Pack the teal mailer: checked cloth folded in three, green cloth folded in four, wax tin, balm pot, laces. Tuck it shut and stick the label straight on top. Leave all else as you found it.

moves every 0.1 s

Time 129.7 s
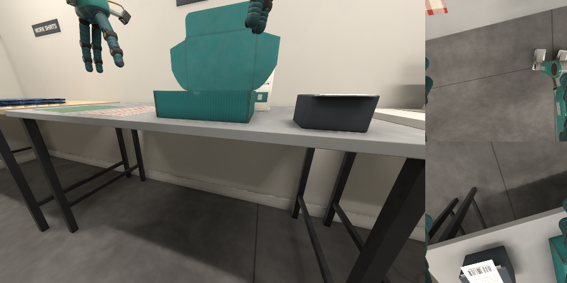C519 R528477291500600500418500557126t500425646i512574647m488574647e593429254 L434481346500600500582500443126t500575645i512426647m488426647e385435291 E535519

hold
R500497500e500505503 L500497500e501491497
R500490499e500509507 L500490500e504475492
R500482499e498506508 L500481500501500500500e506463490
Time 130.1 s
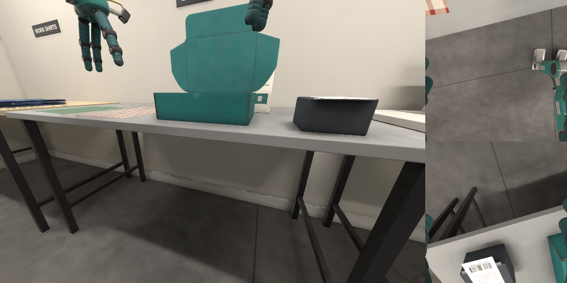C519 R528476290500600500418500557126t500425646i512574647m488574647e593433256 L434481346500600500582500443126t500575645i512426647m488426647e386432289 E535519

R499476500501500499500e496499507 L500475499e506461490
R500474500e495495505 L500473499e505464492
R500477500e496493503 L499476500e504468495
R500479500e496491502 L500479501e503469496
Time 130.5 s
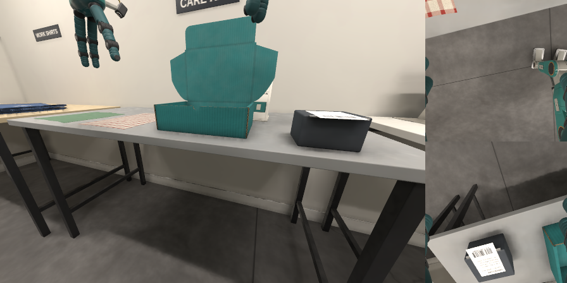C519 R527474289500600501418500557126t500425646i512574647m488574647e590441257 L434479345500600501582501443126t500575645i512426647m488426647e387426285 E535519

R500483500e496493501 L500484500e503470498
R500491501499500501500e498498501 L500490501e503474499
R500499501e499505502 L500498501499500500500e503485500
hold
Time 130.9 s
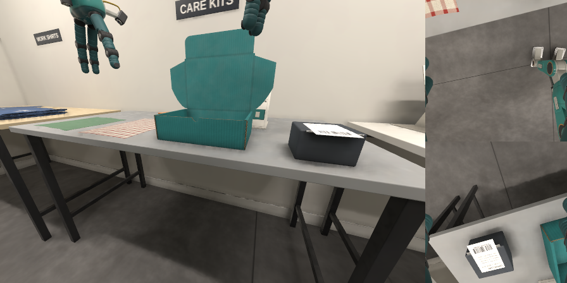C519 R526478289499600500418499557126t500425646i512574647m488574647e588447257 L433483345500600500582500443126t500575645i512426647m488426647e388422284 E535519

R500501500
hold
hold
R500498502500492500500t500506500i500494500m500494500e501491497 L500499500500492500500t500493500i500507500m500507500
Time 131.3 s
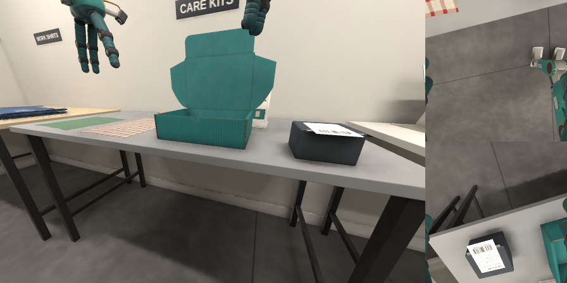C519 R526478289499600500417500556126t500425646i512574647m488574647e588448257 L433482345500600500583500444126t500575645i512426647m488426647e388422284 E535519

R500496505500484500500t500512500i500488500m500488500e500481495 L500500500500484500500t500488500i500512500m500512500
R500495506500482500500i500489500m500489500e499477493 L500500500500481500500t500488500i500512500m500512500
R500496506500482500500t500510499i500490499m500490499e499478493 L500500500500481500500t500490500i500511500m500511500
R500496506500481500500t500507500i500489500m500489500e497479494 L500500500500482500500t500493500i500511500m500511500
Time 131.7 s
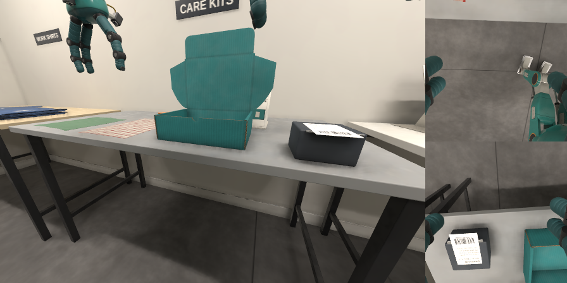C519 R526476291500600500405500531104t500439646i512559647m488559647e588439254 L433483345500600500595500469103t500561646i512441647m488441647e389420284 E535519

R500497506500481500500t500506500i500489500m500489500e497480493 L500500500500482500500t500495500i500511500m500511500e498505501
R500495506501481500500t500505500i500488500m500488500e497484495 L500498500501481500500t500495500i500511500m500511500
R500496506500482500500t500506500i500489500m500489500e496492499 L500500500500481500500t500494500i500511500m500511500
R500497505500482500500t500507500i500496500m500496500 L500500500500482501500t500493500i500504500m500504500
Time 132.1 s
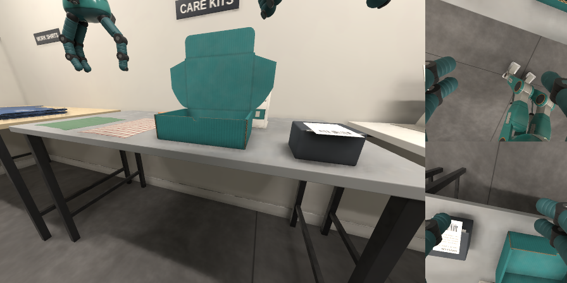C519 R526475294500600500400500503084t500446646i512546647m488546647e587432253 L433482345500600500600500497083t500554646i512454647m488454647e389421283 E535519

R500497506500481500500t500508500i500495500m500495500 L500500500500482500500t500492500i500504500m500504500
R500496506500481500500t500509500e496495500 L500500500500481500500t500491500i500502500m500502500e500500500
R499496505500482500500t500501500i500496500m500496500e496491498 L500500500500481500500t500500499i500503500m500503500e496506503
R499496506500482500500t500508500i500490499m500490499e497497500 L500500500500482500500t500492499i500511499m500511499
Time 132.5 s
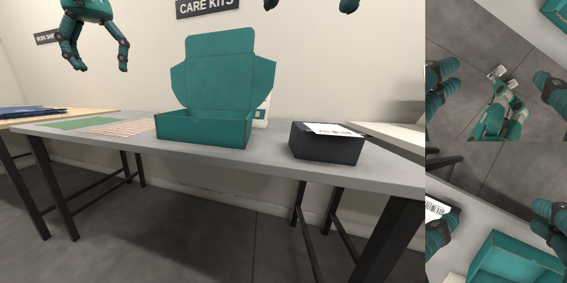C519 R526473296500600500403500475073t500453646i512543647m488543647e585431253 L433482345500600500597500526074t500548646i512457647m488457647e389421284 E535519

R500497506500481499500t500502500i500500499m500500499e495500503 L500500500500482500500t500498500i500501500m500501500
R501497506500481499500i500499500m500499500 L500500500500482500500t500497500i500502500m500502500
R500496506501482500500t500500499i500505500m500505500e496497500 L500500500500482500500i500496500m500496500e501498499
R499497506500482500500e496492498 L500500500500481500500i500497500m500497500e497504502
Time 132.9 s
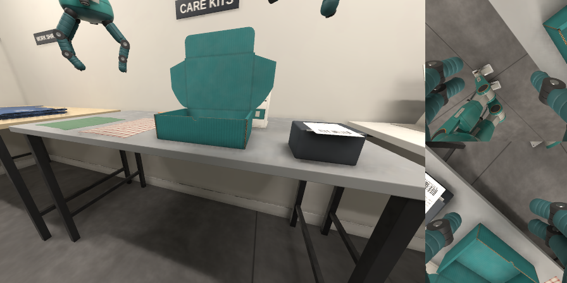C519 R526472299500600500414500448069t500456645i512541646m488541646e583431254 L433482345500600500586500551068t500544646i512459647m488459647e390420283 E535519

R500496505500482500500i500502500m500502500e496495500 L500500500500481500500
R499496506500481500500e496500502 L500500500500482500500
R500497506500481500500 L500500500500482500500
R500496506500482500500 L501499500500481500500e501498499
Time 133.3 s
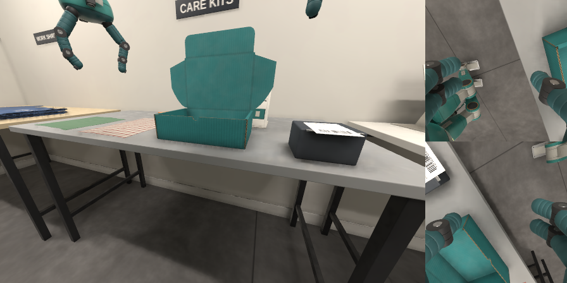C519 R526470302500600500430500429070t500456645i512543646m488543646e581430254 L433482345500600500571500571070t500544646i512457647m488457647e390419283 E535519

R500497505500483500500e497498501 L500500500500481500500e498503502
R500498503501489500500e498495499 L500500500500482500500e496506503
L500500500500482500500
R500500500500500500500 L500500500500482500500
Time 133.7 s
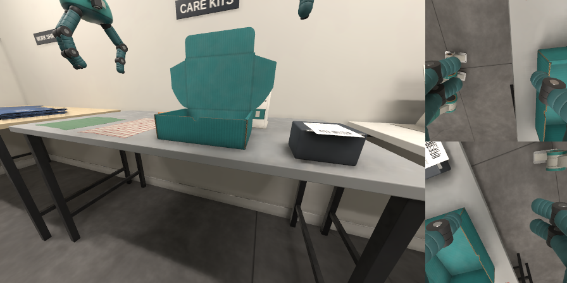C519 R526469303500600501443501418070t500456645i512543646m488543646e581429254 L433482345500600500545500589070t500544646i512457647m488457647e389421284 E535519

L500500500500483500500
L500500500500489500500
hold
hold
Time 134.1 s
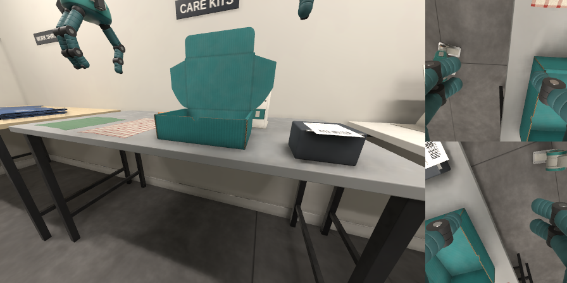C519 R526470303500600500442500418070t500456645i512543646m488543646e581429255 L433482345500600500532500595070t500544646i512457647m488457647e390419283 E535519

hold
hold
L502501500500500499500e497505502
L504502499499500498500e495508504
L506504499498500497500e495510506
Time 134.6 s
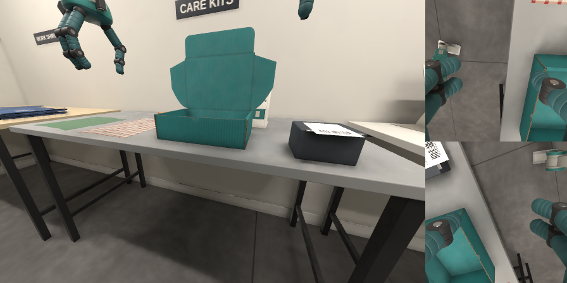C519 R526470303500600500442500418070t500456645i512543646m488543646e581429255 L434483345502600499532500595070t500544646i512457647m488457647e389421284 E535519

L508505499498500497500e495512508
L511506499497500496500e494515510
L515506498497501495500e494517513
L517506498497501495500e495519515
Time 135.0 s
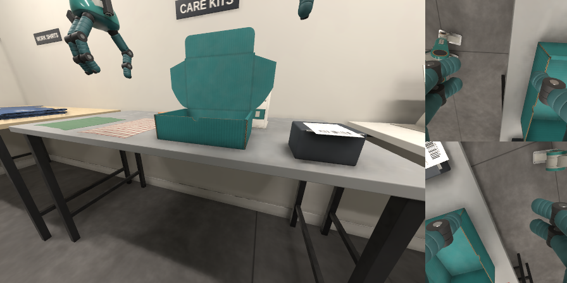C519 R526470303500600501442500418070t500456645i512543646m488543646e581429255 L440486344508600495533502594070t500544646i512457647m488457647e387428288 E535519

L520505498496502495500e498520518
L524504498496503496500e501520520
L527502497497504496500e504519522
L528500496497504497500e506517523
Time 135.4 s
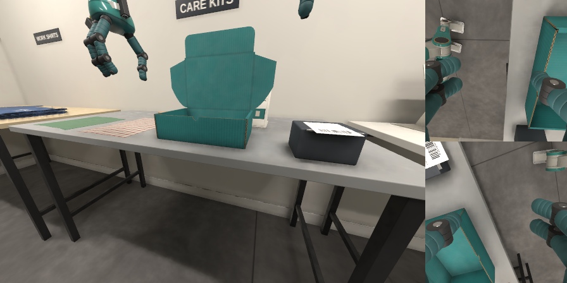C519 R526469303500600500442500418070t500456645i512543646m488543646e581429255 L451486342514598489538505592070t500544646i512457647m488457647e387436297 E535519

L530497495498505498500e510513524
L531495495499506499500e513511525
L531493494499506500500e516508524
L530490493500506501500
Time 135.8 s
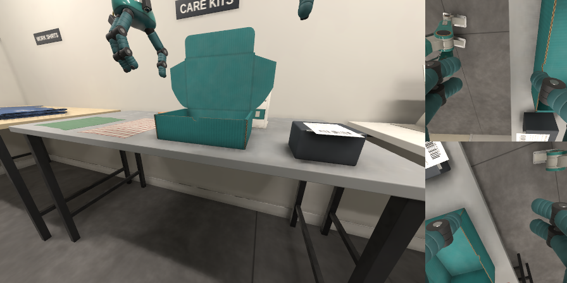C519 R526470303500600500442500418070t500456645i512543646m488543646e581429255 L464484340514598486546506589070t500544646i512457647m488457647e392441308 E535519

L528488493502506502500
L525486493503506503500e520496517
L523486493503506504500e521492516
L522484493504505504500e521489513
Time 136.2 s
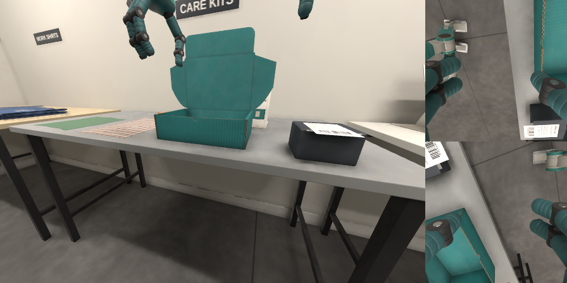C519 R526469303500600500442500418070t500456645i512543646m488543646e580429255 L475478337508599490553505585070t500544646i512457647m488457647e401439316 E535519

L518486493505504504500e519489510
L515486493505503503500e515490507
L512488494504502503500e514489505
L509490496504502503500
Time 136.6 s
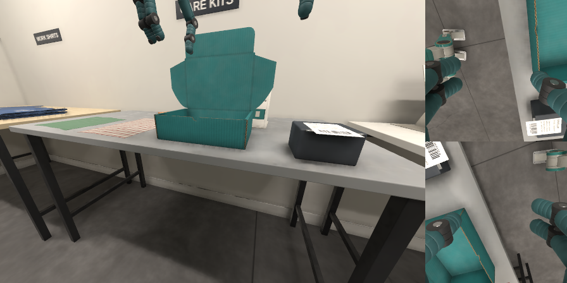C519 R526470303500600500442500418070t500456645i512543646m488543646e581429255 L481472334502600497556502583070t500544646i512457647m488457647e409435320 E535519

L507491497504502502500
R500500500 L505494497
L503497498501500501500
hold
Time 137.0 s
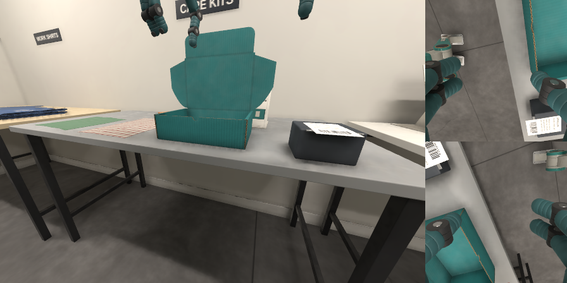C519 R526469303500600500442500418070t500456645i512543646m488543646e581429255 L483470333500600500557500582070t500544646i512457647m488457647e412433321 E535519

hold
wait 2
B501503501
B502506502
L499500501 B504509504
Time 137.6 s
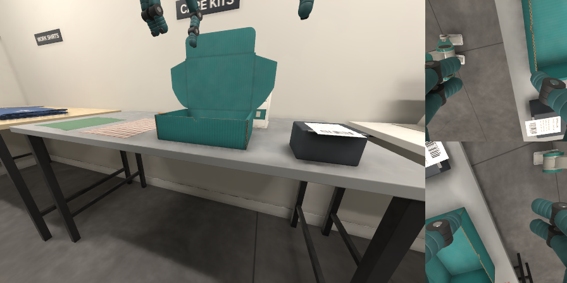C519 R526469303500600501442500418070t500456645i512543646m488543646e580429255 L483470333500600500557500582070t500544646i512457647m488457647e412433321 E535519

B505513505
B506516506
B507518507
B508520508
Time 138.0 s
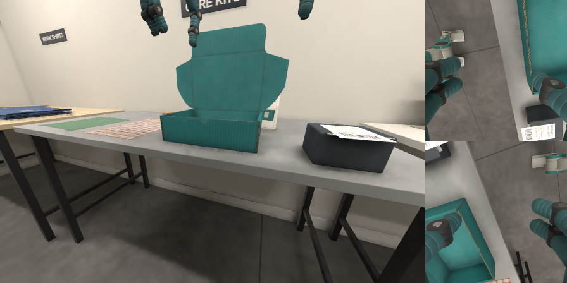C519 R526469303500600500442500418070t500456645i512543646m488543646e581429255 L483470333500600500557500582070t500544646i512457647m488457647e412433321 E535519

B509523509
B510526509
B511529510
B511531512
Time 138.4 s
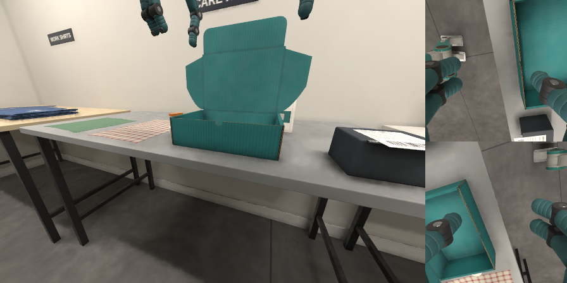C519 R526470303500600500442500418070t500456645i512543646m488543646e580429255 L483470333500600500557500582070t500544646i512457647m488457647e412433321 E535519

B512532513
B513533513
B513535513
B513537513
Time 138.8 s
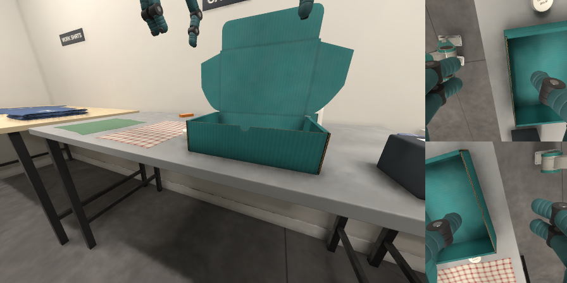C519 R526470303500600500442500418070t500456645i512543646m488543646e580429255 L483470333500600500557500582070t500544646i512457647m488457647e412433321 E535519

B514538514
B515539515
B515539515
B515539515
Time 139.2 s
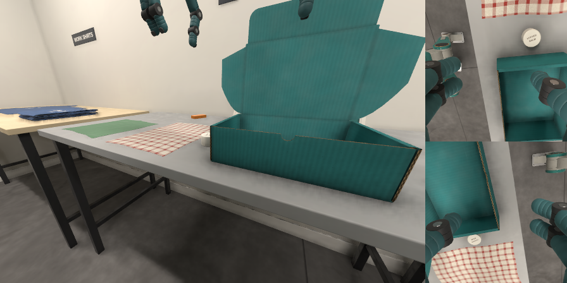C519 R526470303500600500442500418070t500456645i512543646m488543646e580429255 L483470333500600500557500582070t500544646i512457647m488457647e412433321 E535519

B514539515
B514539515
B514539514
B514538514
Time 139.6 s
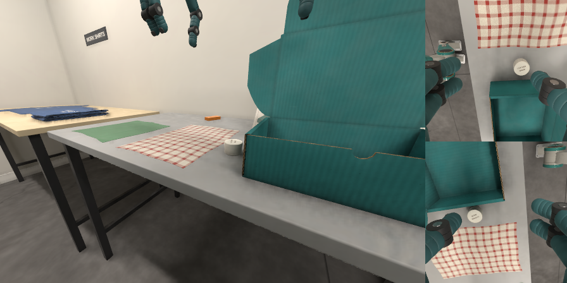C519 R526469303500600500442500418070t500456645i512543646m488543646e581429255 L483470333500600500557500582070t500544646i512457647m488457647e412433321 E535519

B514536514
B514535514
B513534513
B512532512
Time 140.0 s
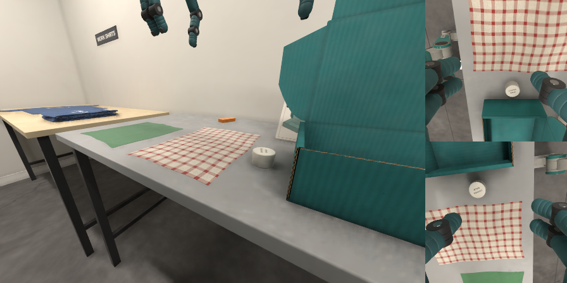C519 R526470303500600500442500418070t500456645i512543646m488543646e579429257 L483470333500600500557500582070t500544646i512457647m488457647e410433322 E535519

B511531511
B511529511
B510526510
B509523509
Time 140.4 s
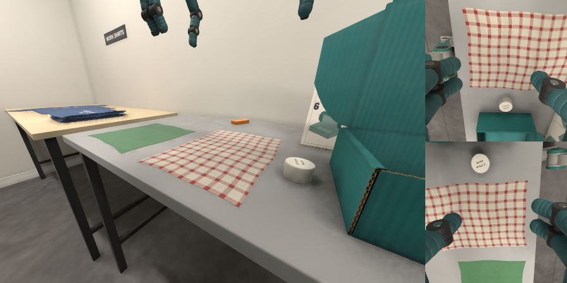C519 R526470303500600500442500418070t500456645i512543646m488543646e581429254 L483470333500600500557500582070t500544646i512457647m488457647e412433320 E535519

B508521508
B507518507
B506515506
B505512505
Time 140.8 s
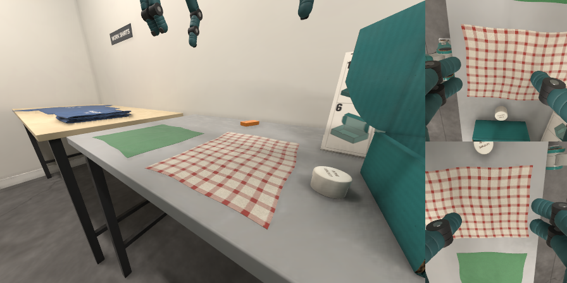C519 R526470303500600500442500418070t500456645i512543646m488543646e581429254 L483470333500600500557500582070t500544646i512457647m488457647e412433320 E535519

B503510504
B502507502
hold
hold
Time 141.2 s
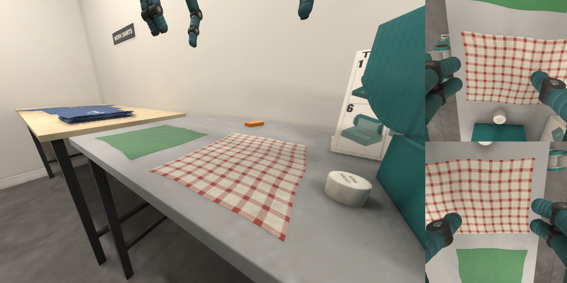C519 R526470303500600500442500418070t500456645i512543646m488543646e581429254 L483470333500600500557500582070t500544646i512457647m488457647e412433320 E535519

hold
hold
hold
hold
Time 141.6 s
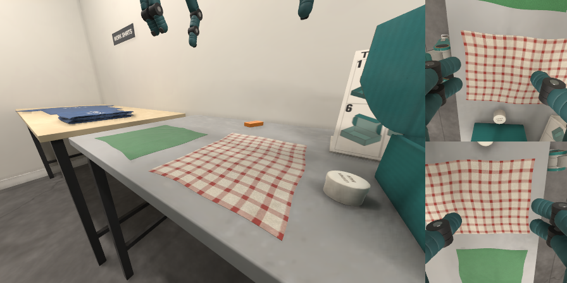C519 R526469303500600500442500418070t500456645i512543646m488543646e581429255 L483470333500600500557500582070t500544646i512457647m488457647e412433321 E535519

hold
hold
E490500
E465500
E432500
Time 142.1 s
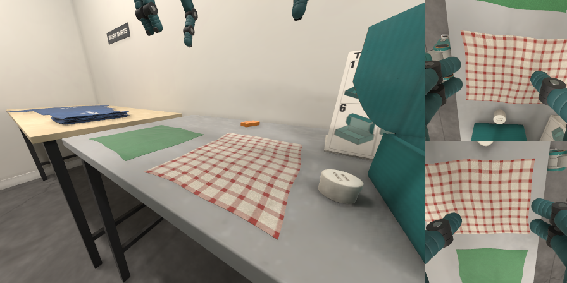C519 R522470304500600500446500416070t500456645i512543646m488543646e579429258 L478470332500600500553500585070t500544646i512457647m488457647e408433316 E533519

E404500
E392500
E399500
E426500
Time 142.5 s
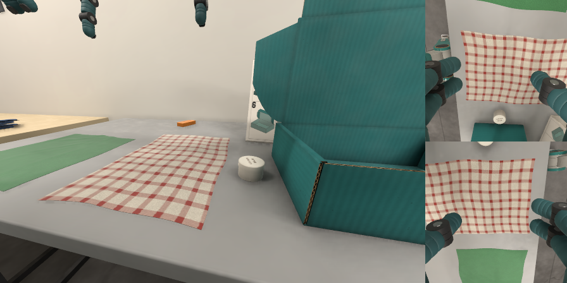C519 R488470306500600500486500401070t500456645i512543646m488543646e559429288 L436470314500600500514500599070t500544646i512457647m488457647e378433270 E508519

hold
hold
hold
hold
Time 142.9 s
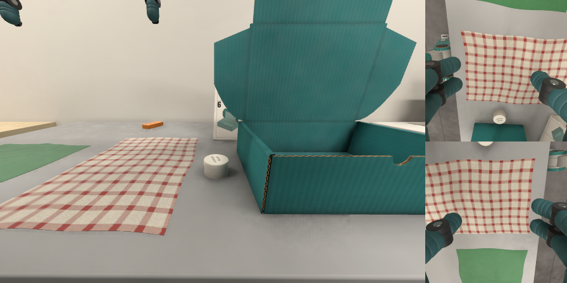C519 R476470304500600500500500400070t500456645i512543646m488543646e549429296 L424470304500600500499500600070t500544646i512457647m488457647e373433252 E500519

hold
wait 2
R502516502t500509500i500491500m500491500 L503516502t500492500i500508500m500508500
R504532503t500513500i500488500m500488500 L506532504t500488500i500512500m500512500
R505539504i500488500m500488500 L507538505500501500500t500488500i500512500m500512500
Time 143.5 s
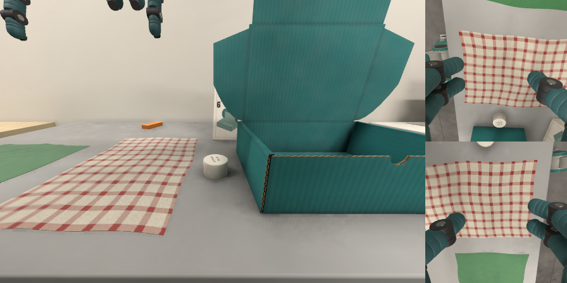C519 R477476304500600500500500400057t500462645i512537646m488537646e550433298 L425477304500600500499500600059t500539646i512463647m488463647e373434253 E500519

R504538505500501500500t500511500i500489500m500489500e507517507 L507537505t500488500i500512500m500512500
R504537504t500505499i500495499m500495499 L507537504t500494499i500505499m500505499
R505537503t500502500i500498500m500498500 L507536504t500497500i500503500m500503500
R505537504t500503500i500497500m500497500 L507537504500501500500t500495499i500504499m500504499
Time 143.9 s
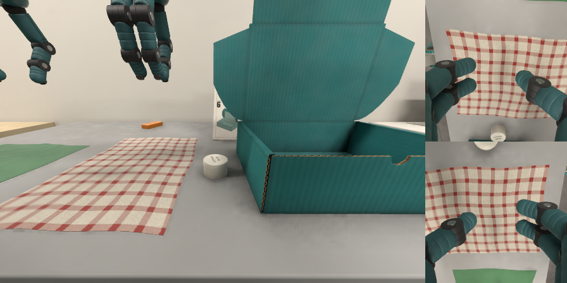C519 R479493306500600500499500400039t500472645i512528646m488528646e554441301 L428493306500600500500500600039t500528645i512472646m488472646e373437256 E500519

R504538504500501500500t500511498i500491499m500491499 L507537505t500487497i500510498m500510498
R504537504t500501500i500499500m500499500e505518504 L507536505t500498500i500502500m500502500e503505510
R504534503t500508498i500493499m500493499e505515503 L507534504t500502501
R503521502t500496502i500502501m500502501 L504521502501501500500
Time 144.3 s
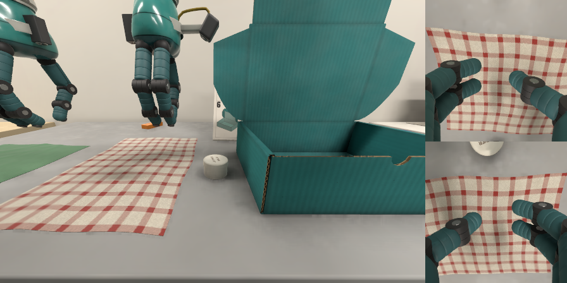C519 R481509307500600500498500400030t500477644i512524646m488524646e556450303 L431509309500600500501500600030t500523645i512476646m488476646e374440261 E500519

R501508501i500502501m500502501
hold
hold
R499503500t500499500 L501503500
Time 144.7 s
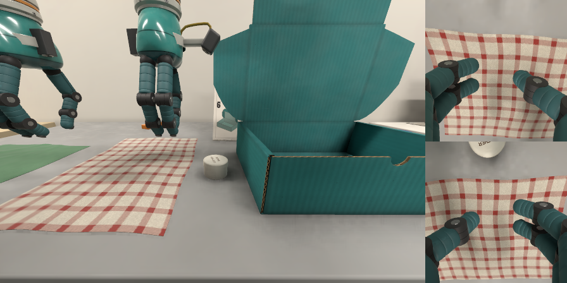C519 R481511308500600500498500400034t500474646i512525647m488525647e556451303 L432511309500600500502500600034t500526645i512475646m488475646e374441261 E500519

R497519500 L501519500
R495536500 L500536500
R496539500 L499538500500499500500
R498532501 L500532500
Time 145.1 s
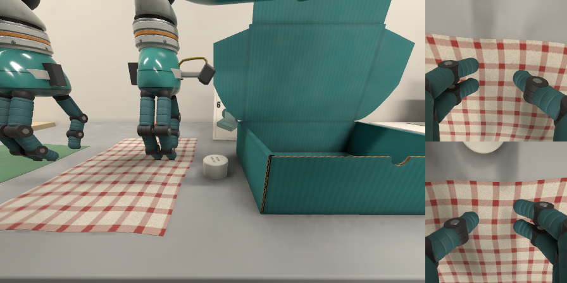C519 R480521308500600500498500400035t500474646i512525647m488525647e554458304 L432521309500600500502500600034t500526646i512475646m488475646e375445264 E500519

R500523500500500500500 L500522500
R501515500 L500514500
R500508500 L500508500
R500505500 L500505500
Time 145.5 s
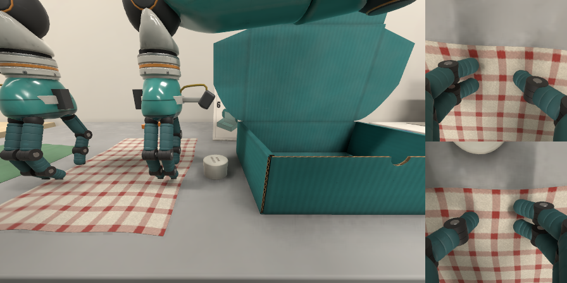C519 R480531308500600500498500400035t500474646i512525647m488525647e554463304 L432531309500600500501500600034t500526646i512475646m488475646e375447266 E500519

R500503500 L500503500
R500503500 L500503500
R500503500 L500503500
R500503500
